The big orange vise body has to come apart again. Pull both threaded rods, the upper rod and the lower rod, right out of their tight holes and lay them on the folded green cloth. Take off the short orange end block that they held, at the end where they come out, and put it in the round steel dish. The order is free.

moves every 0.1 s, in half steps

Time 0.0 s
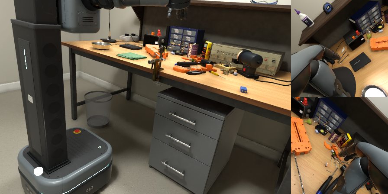C523 R542499565501600500563499578096t517487622i529606624m506607625r482607621e529481461 L427466650500600501437500422096t517513622i529394623m506393625r482393621e350485621

hold
Rt500499499i500502499
Rt500492497i501509496m500505498r500502499
Rt500485492i502517489m500512493r499509495
Rt500480487i502520487m500520486r498516490
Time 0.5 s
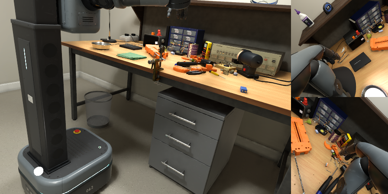C523 R542499565501600500563499578096t517479619i530614620m506612622r482610619e529481461 L427466650500600501437500422096t517513622i529394623m506393625r482393621e350485621

Rt500484489i502515487m500515489r498517488
Rt500491492i501509491m500510491
Rm500506495r499507494
Rr499505495
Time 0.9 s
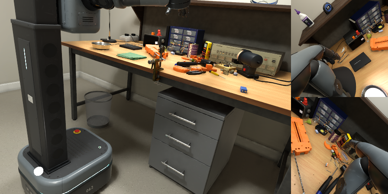C523 R542499565501600500563499578096t516464607i532629607m506629609r480627607e529481461 L427466650500600501437500422096t517513622i529394623m506393625r482393621e350485621

Ri500501500m500500501r500501499
R498508507500504500500t500501501i500499501m500499501 L510504490e496498498
R493522518500508500500t500507505i500496503m500497501r500496503 L525512474502502499500e489488496
R491532524500512500500t500505503i499495504m500495503r500496503 L541522455502504496500e481476492
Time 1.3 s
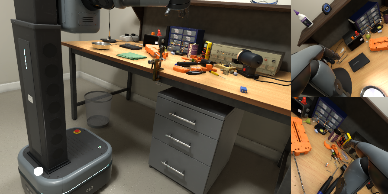C523 R542501566501600500565499576096t517465608i532628607m506629609r480628607e529482463 L429468647500600501437501423096t517513622i529394623m506393625r482393621e349484621

R490534527502512499500t500504503i500496504m500496504r500497503 L555530439502504496500e481470492
R487534527502512499500t500504505i500497504m500497504r500496504 L563534431502506496500e499478498
R487536527500514500500i499496504m500496504r500496504 L568536427501506494500e523494508
R489536528500514500500t500504504i499494505m500495504r501494504 L570540430501506494500
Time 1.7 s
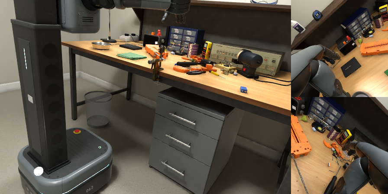C523 R539509572501600501572499569096t517471614i531624613m506624614r480623611e531486469 L442475633503600503434504425096t517513622i529394623m506393625r482393621e349480621

R490538530499512498500t500504502i499493504m500494504r501495503 L570546433501506494500
R490536527500512497500i499493505m500494504r501494504 L567556443501506494500
R490534527502514499500t500503501i499495504m500495504 L564566452502506496500
R487536527500514500500t500508503i499494503m500495503r500495503 L559578469504508495500
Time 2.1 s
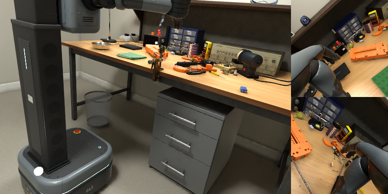C523 R537517579502600501579498561096t517475616i530616618m506617619r481616616e532490477 L457487620506600504431507428096t517513622i529394623m506393625r482393621e359485624

R489534528500512500500t500501501m500498501r501494504 L553588488502508493500
R489534528502512499500t500506502i499491503m500495501r501494504 L544596505501506494500
R489536528502514499500t500499499i500498501m500497502r500498501 L534598519502506496500
R489536528502514499500t500505502i500499502m500496503r500495502 L529598529504506495500
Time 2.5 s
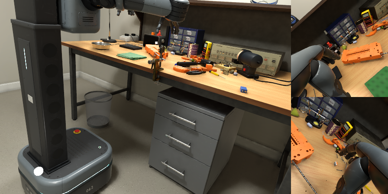C523 R535525585502600501585498553096t517481619i529608622m506612621r482610620e532494485 L468507620510599505427511432096t517513622i529394623m506393625r482393621e362495624

R489534528500512500500t500506503i500500501m500496503r500495501 L528598534504506495500
R487534527499512498500t500511505i500496502m500495502 L530594540502504496500e491538492
R489536528500514497500t500505502i499494502m500494501r500495500 L532592546502504496500
R489536528502514499500t500504501m500495500r500495500 L535586554504506495500
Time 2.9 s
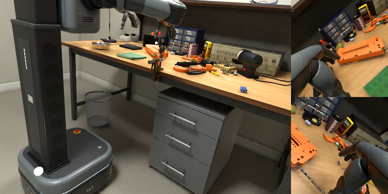C523 R533533591503600501590497544096t517489622i529606623m506606624r482604621e530498493 L475527628513599506425514435096t517513622i529394623m506393625r482393621e361504622

R490536527500512500500t500502501m500495500r500495500 L537580560504506495500
R489536526500512500500t500507501i499494501m500495500r501494500 L541576565504506495500
R490534527502514499500t500508501i499493501m500494500 L544568569502504493500
R489536528502514499500t500507500i499494500m500495500r501494500 L544564572502504493500
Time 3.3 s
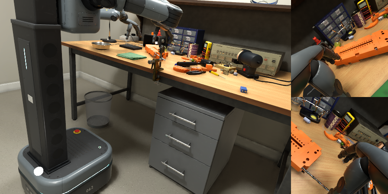C523 R531540597503600501594497535087t517496624i528598625m506599624r483597621e528501501 L484543641517598507423517439096t517513622i529394623m506393625r482393621e366511620

R489534528500512500500t500505500i500496500m500495500e487506540 L541560569504504495500
R489532526500512500500t500505500i500496500m500495500r500495500e489498536 L535550557502504496500
R491528522502512499500t499504500i500495500m500495500e489496533 L525534544502502496500
R494520515502508499500t500505500i500498500m500499500e492496523 L513520528
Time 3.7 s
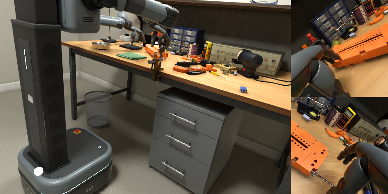C523 R529548603503600501597497525074t517502624i528592625m506593624r483591621e526502509 L493554653519598507421520442096t517513622i529394623m506393625r482393621e374515619

R498508507t500512500i500495500m500497500
R498500501500500500500t500501500i500498500
Rt500497500i500499500
hold
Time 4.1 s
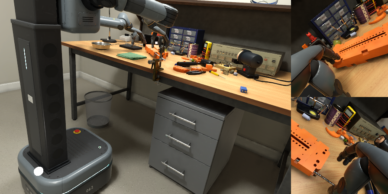C523 R528549604503600501597497524067t517506624i527589625m506590624r483591621e525501510 L493555655520598508421521442096t517513622i529394623m506393625r482393621e375515619

hold
Lt501500500i500499500
Lt514491503i501491496m500496500r500499500
Lt543463499i502478488m500482496r499490497
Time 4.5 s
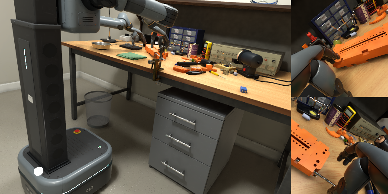C523 R528549604503600501597497524070t517504624i527590625m506590624r483591621e525501510 L493555655520598508421521442096t526508624i530389622m506390625r482392621e375515619

Lt555431482i503470480m500469488r498477489
Lt537416464i504470474m500462478r497470481
Lm500470477r497475481
Lt497470482m500483484r498483483
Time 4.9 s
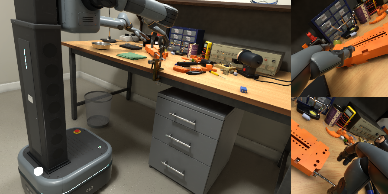C523 R528549604503600501597497524070t517504624i527590625m506590624r483591621e525501510 L493555655520598508421521442053t576422591i533358597m506347601r478359601e375515619

Lt497491494i501495494r499491490
Lt497493496
R501500504t500496500i500503500m500503500r500503500 L500500500t497494497
R507502520t500492500i501507500m500507500r499507500
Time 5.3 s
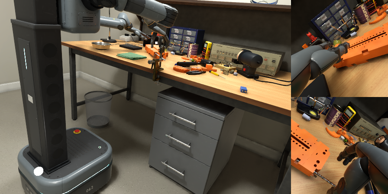C523 R529549605503600501597497524074t517501624i528592625m506592624r483592621e525501511 L493555655520598508421521442048t572414586i534354592m506344597r478352593e375515619

R510504537t500497500i500503500m500503500r500502500
R513504550t500495500i501506500m500506500r500505500
R515506556i500504500m500504500
R516508555t500492499i501508499m500509500r499507500
